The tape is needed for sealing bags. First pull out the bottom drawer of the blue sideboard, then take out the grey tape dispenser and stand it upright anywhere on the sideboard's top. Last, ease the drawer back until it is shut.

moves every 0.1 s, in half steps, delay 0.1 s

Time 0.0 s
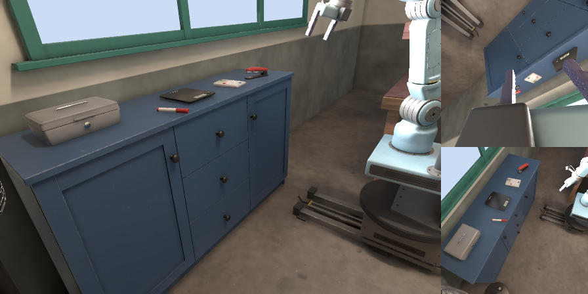C526 R587523491467594514412476458072e679501506

hold
B504500500
B514500500
B528500500
B541499500
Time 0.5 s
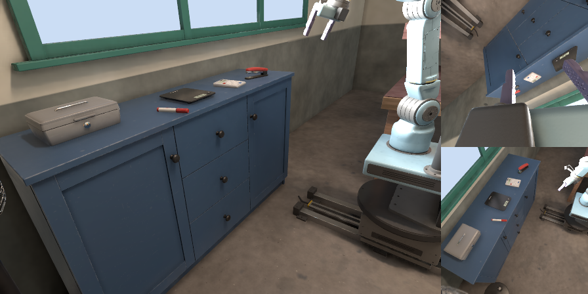C526 R583523495467593514412475458072e674501509

B550499499
B555500499
B557500500
B557499500
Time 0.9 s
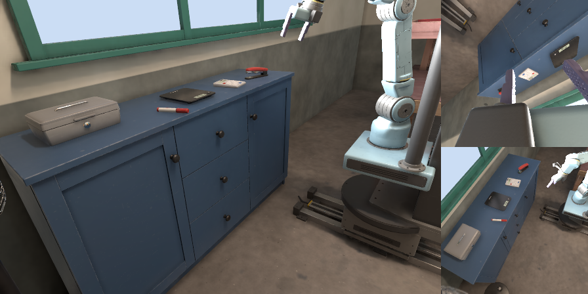C526 R565523510467593514412476459072e656501525

B552499499
B543500499
B532500500
B519500500
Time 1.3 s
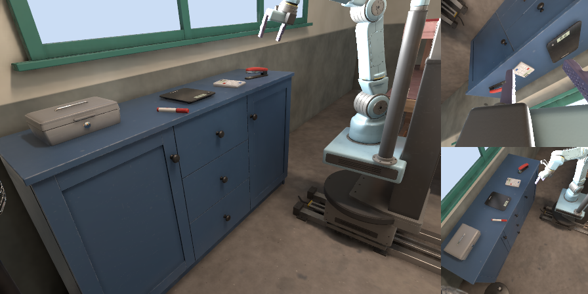C526 R549523524468594514412476459072e641501538

hold
hold
hold
hold
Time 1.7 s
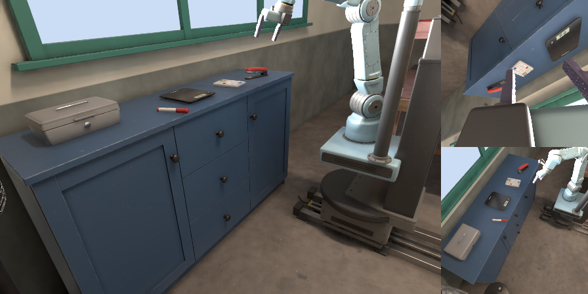C526 R549523525467594514412476459072e640501539

hold
R500502500
R500508500e500508500
R500520500e500522500
R500532500e500534500
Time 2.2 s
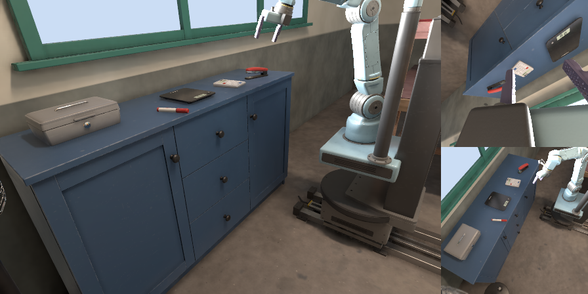C526 R548525525467594514412476459072e640503539

R500542500e502540500
R500552500e504540500
R500552500e504540502
R500542500e500540502
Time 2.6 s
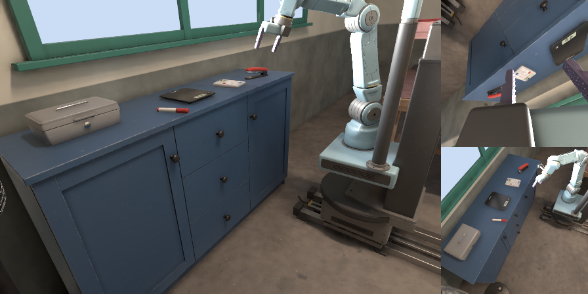C526 R548536525467594514412476459072e641512539

R500538500e500540500
R500538500e500540498
R500538500e500540500
R500540500e500540500
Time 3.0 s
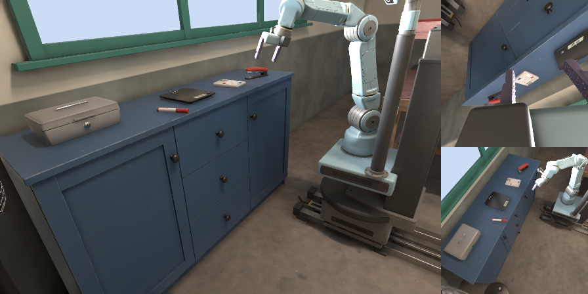C526 R548545525467594514412475459072e641521539

R500540500e500540500
R500538498e500540500
R500538500e500540500
R500540500e500540500
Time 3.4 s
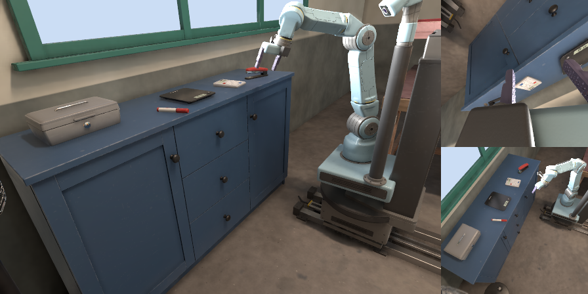C526 R548553525467594514412475459072e641530539

R500540500e500540500
R500538500e500540500
R500532500e498540500
R500522500e496538500
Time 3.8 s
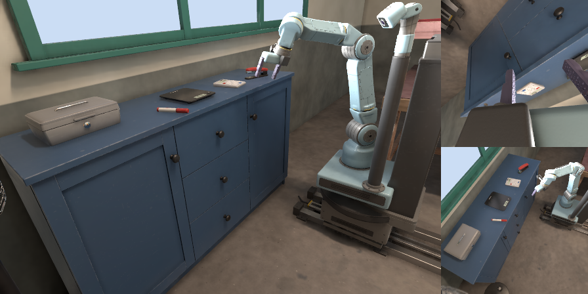C526 R548562525467593514412475459072e641539539

R500510500
hold
hold
hold
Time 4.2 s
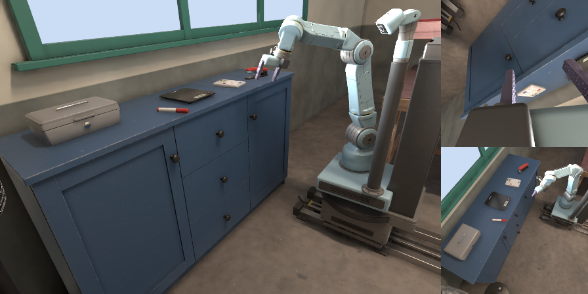C526 R548563524467594514412476459072e640541539

hold
R496520496498510496500
R490542488496520490500
R482564480494532482500
R480580474492540480500
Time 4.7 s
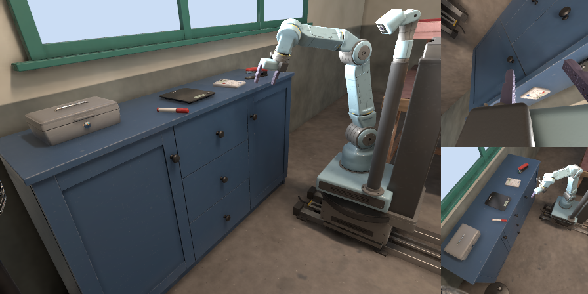C526 R547569523474595515407479469072e635543537

R476592470488546480500
R478590468484546480500
R473592466480546482500
R473594466478548486500
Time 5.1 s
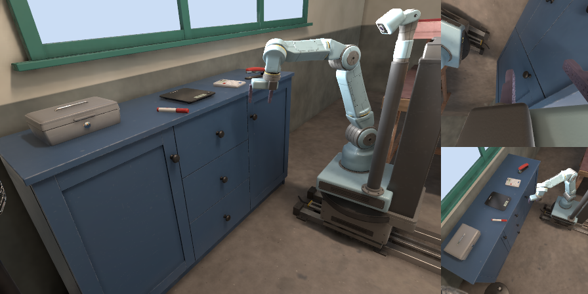C526 R542589516493599510400493504072e622547535

R473592466476548490500
R471592464476548492500
R469590464474546496500
R467592466474546500500e476516494
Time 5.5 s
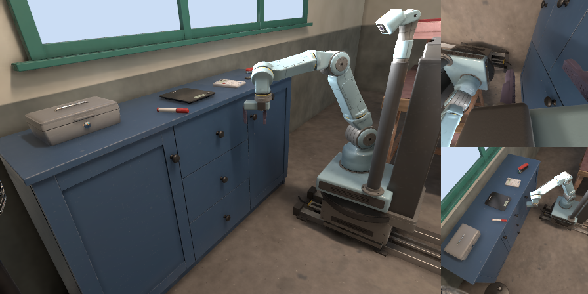C526 R536610508501600493409504540072e613552534

R467590466474548504500
R467590466476548508500
R466590471478550512500
R466590471480550514500
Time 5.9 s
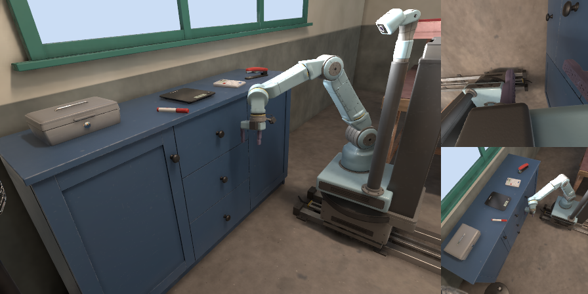C526 R528630501492597476429511569072e608555533

R466592475484550516500
R464592481488550516500
R464590483492550518500
R466590485496552518500
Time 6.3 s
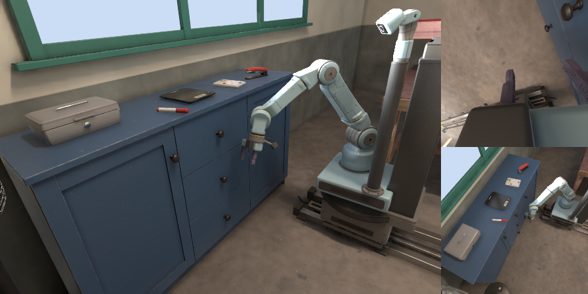C526 R521651496471592472458514590072e602561527

R468590488498552516500
R468592492502552516500
R468594494504552516500
R468594493506552514500
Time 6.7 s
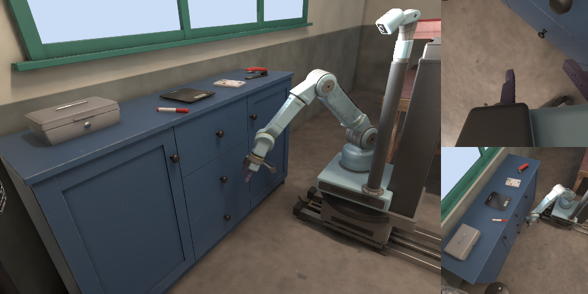C526 R514671494452587488495511599072e596572508

R470592494508550512500
R474588494510546514500
R476584496510542514500
R478582494510538512500e518640390
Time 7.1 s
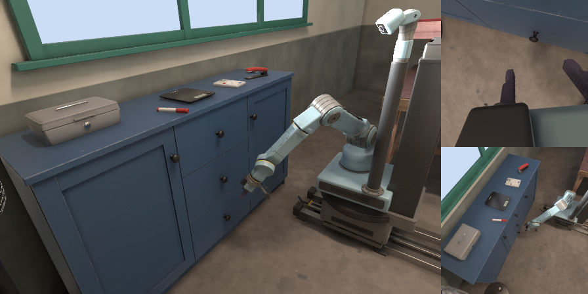C526 R508692493444582513531507595072e597598479

R480578494512534510500e519642414
R482580494512534510500e519650432
R484582494512534510500e515652452
R486568496512528508500e510626476
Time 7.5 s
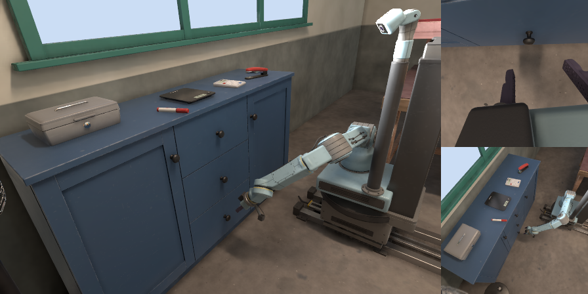C526 R503710492444575534555502584072e600630464

R490554496510520506500
R494532498506510504500
R498512500502504502500
hold
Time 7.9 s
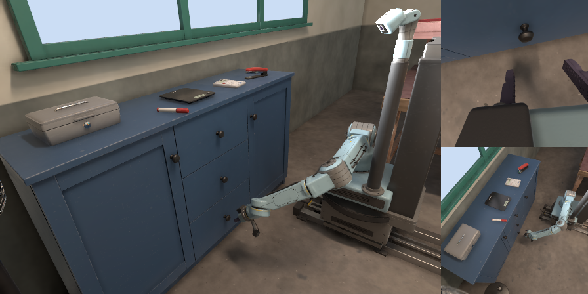C526 R501719492446571546565500576072e601644463

hold
R490506510500498500488
R478516522500500502500
R469526536502500502500
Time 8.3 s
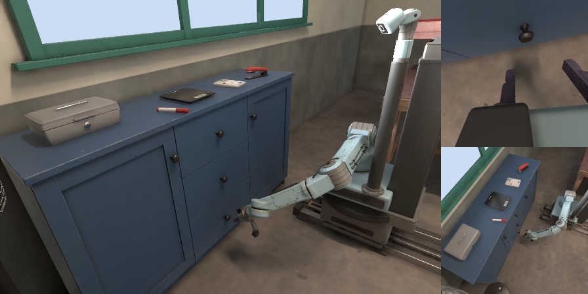C526 R500720493446571546565500576063e598646465

R461530543502500504500
R461530543502500504500
R467530535
R472528528
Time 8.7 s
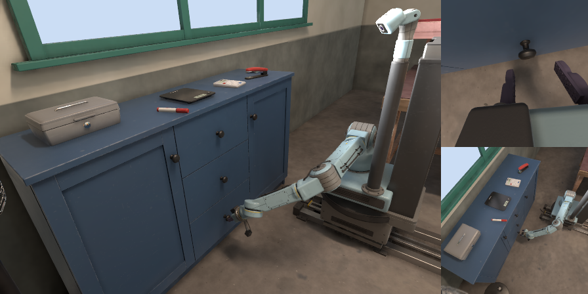C526 R492727502445569547565500576060e591653473

R476526524
R478522518
R484518514502500500482
R496510512
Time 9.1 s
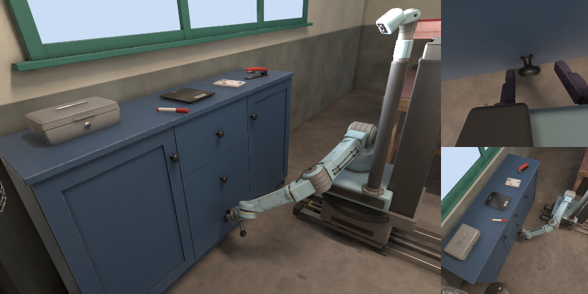C526 R487732507445569547565500576060e587659479

R504504510
R504500506
hold
hold
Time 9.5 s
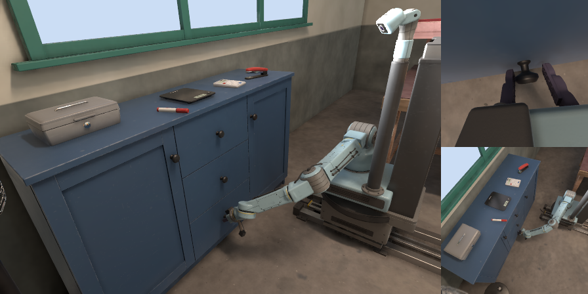C526 R487733509445568548565500576042e587659478

R500500500500500500460
R500500500500500500460
R500500500500500500460
hold
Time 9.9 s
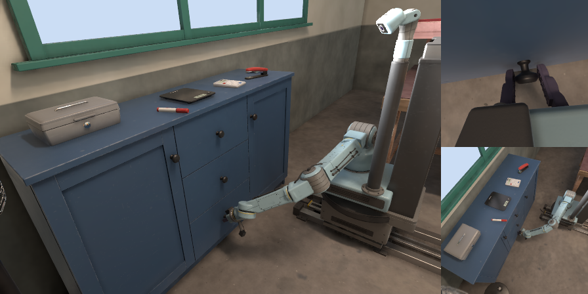C526 R487733509445568548565500576034e587659478

hold
hold
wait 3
Re492488504
Re490480506
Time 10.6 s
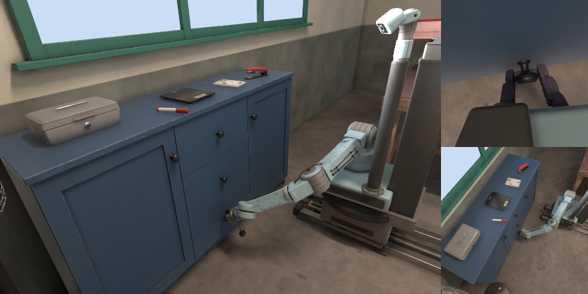C526 R487733509445568548565500576034e587658479

Re488480508
Re488478510
Re488480510
Re490480510
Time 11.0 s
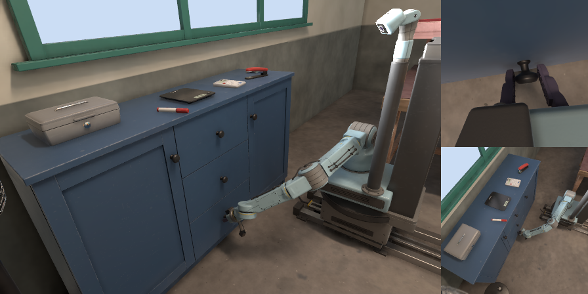C526 R487733509445568548565500576034e584654480

Re488480512
Re488482512
Re488484512
Re488482514
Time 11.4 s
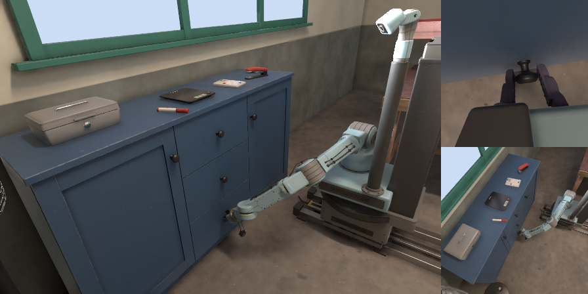C526 R487733509444568548565500576034e582650483

Re488482514
Re490482514
Re490484514
Re488482518
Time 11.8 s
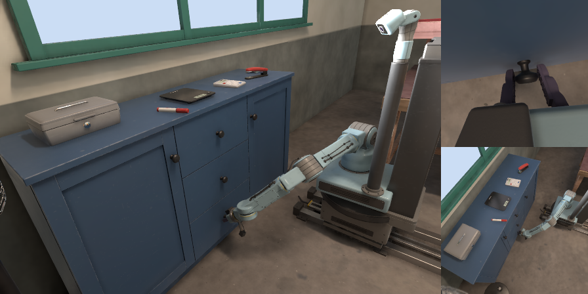C526 R487733509445568548565500576034e580647486

R500498500e486482518
Re484484520
Re484486520
Re486486520
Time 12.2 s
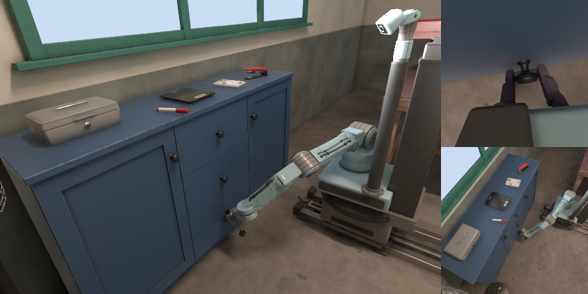C526 R487733509445568548565500576034e577644490

Re486484518
R508498494
R520498484e508484488
R536498469e518482470
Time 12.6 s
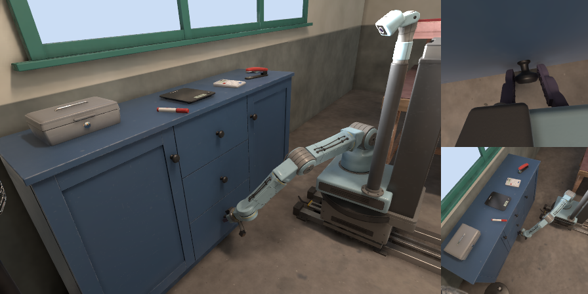C526 R488733508445568548565500576034e576642491

R549498457
R563498447
R571500441500500500500
R577500435
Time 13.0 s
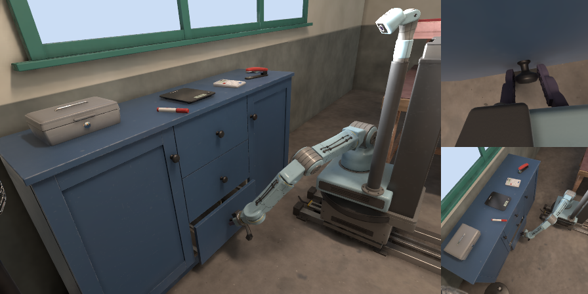C526 R499733499444568547565500576034e584637480

R579500435e551480443
R579500435
R577500435
R577500437
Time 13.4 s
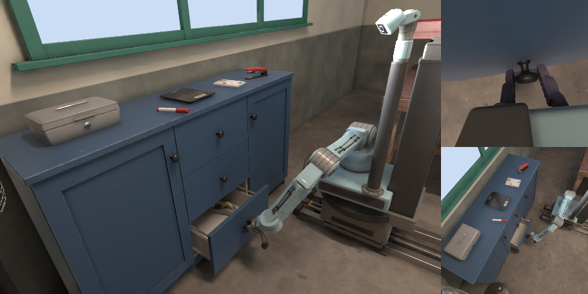C526 R515733485444568547565501576034e596633468

R577500435
R575500437
R571500441
R563500449
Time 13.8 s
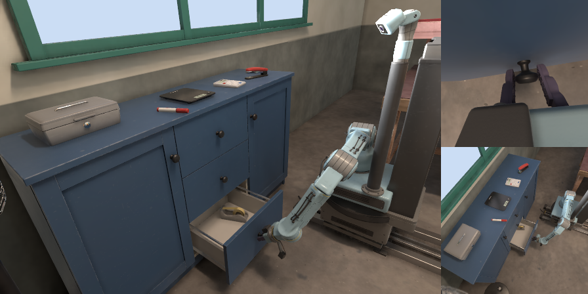C526 R531733471444568547565501576034e608631459

R553500457e526492484
R538500469
R526500480
R514500490
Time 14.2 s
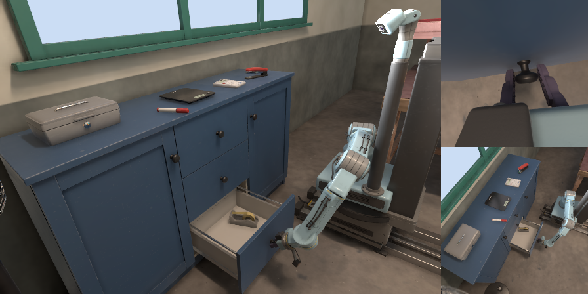C526 R541733462444568547565501576034e613630456

hold
hold
R500500502500500498514
R500500502500500498513
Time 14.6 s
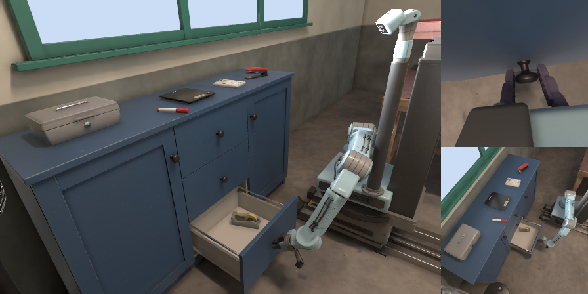C526 R542733461444568547565500576034e613630455

hold
hold
hold
hold
R504484492496500494525
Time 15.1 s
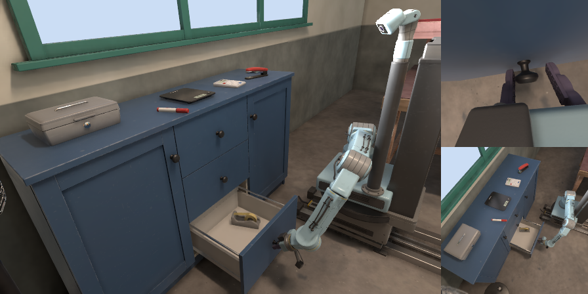C526 R542733461444568547565500576047e613630456

R508462480490498488500
R514436472484494480500
R518420474480490474500
R518404474482484476500
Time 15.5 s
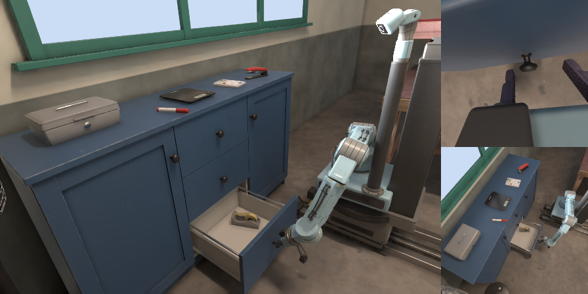C526 R545721456453580537562500579072e609612462

R514396480486478478500
R506398494488476480500
R496406512490478482500
R479428540492482486500
